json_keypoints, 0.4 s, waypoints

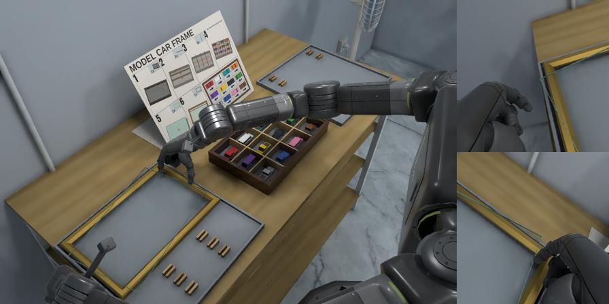R 649 -13 38, 1 22 -98, 100 -5 0, 55, tips 14 -1 124, 15 94 126, 6 44 74, -10 40 66, -21 39 60. L 669 354 38, -1 -31 -95, -100 5 0, 55, tips 15 1 124, 15 -95 125, 6 -44 74, -10 -40 66, -22 -39 60. Base. Camera 206 600 868, 29 -64 -71, -92 -40 -1
{"right": {"points": [648.5, -39.6, 154.7, 611.8, -11.4, 37.8, 686.7, -15.2, 37.4], "thumb": [14.0, -0.9, 124.1], "index": [14.9, 94.5, 125.6], "middle": [6.4, 43.8, 74.4], "ring": [-10.3, 40.1, 65.7], "little": [-21.4, 38.8, 59.5]}, "left": {"points": [670.4, 391.3, 152.1, 631.4, 355.9, 37.9, 706.3, 352.3, 38.1], "thumb": [15.2, 0.9, 124.5], "index": [15.2, -94.5, 125.4], "middle": [6.1, -43.7, 74.1], "ring": [-9.9, -40.2, 66.1], "little": [-21.7, -39.1, 59.8]}, "base": [0.0, 0.0, 0.000]}

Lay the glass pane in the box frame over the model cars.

{"right": {"points": [648.8, -27.7, 148.7, 612.8, 7.5, 33.5, 687.5, 3.7, 33.3], "thumb": [15.2, -1.2, 124.2], "index": [15.5, 94.4, 125.7], "middle": [6.3, 44.0, 74.2], "ring": [-10.3, 40.0, 65.7], "little": [-20.8, 38.6, 59.0]}, "left": {"points": [670.1, 392.3, 145.1, 631.3, 356.7, 30.9, 705.9, 353.2, 31.1], "thumb": [15.2, 1.0, 124.6], "index": [15.2, -94.6, 125.7], "middle": [6.1, -43.3, 73.3], "ring": [-9.9, -40.2, 66.2], "little": [-21.5, -39.1, 59.8]}, "base": [0.0, -0.1, 0.001]}
